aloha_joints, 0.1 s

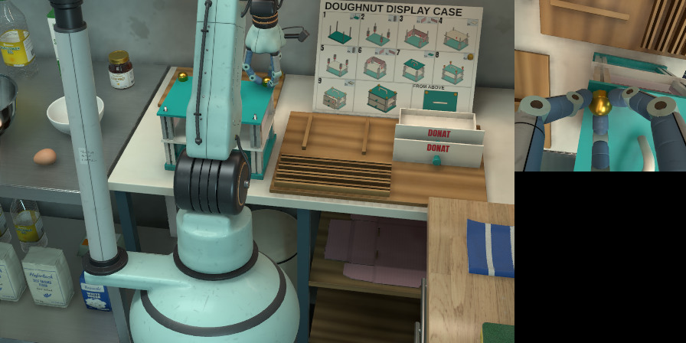R joints 2 17 98 0 58 -161, 475 -20 187, 0 0 -100, -93 36 0, 19, tips 0 -18 145, 15 9 145, -15 9 145. Torso joints 280. Base. Camera -1022 -283 1088, 77 15 -61, 17 -99 -3
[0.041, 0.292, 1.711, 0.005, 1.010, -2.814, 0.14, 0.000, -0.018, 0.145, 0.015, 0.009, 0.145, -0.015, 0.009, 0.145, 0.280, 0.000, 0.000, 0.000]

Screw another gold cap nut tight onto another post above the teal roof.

[0.041, 0.294, 1.713, 0.005, 1.007, -2.814, 0.03, 0.001, -0.009, 0.141, 0.000, 0.002, 0.137, -0.001, 0.004, 0.139, 0.280, 0.000, 0.000, 0.000]
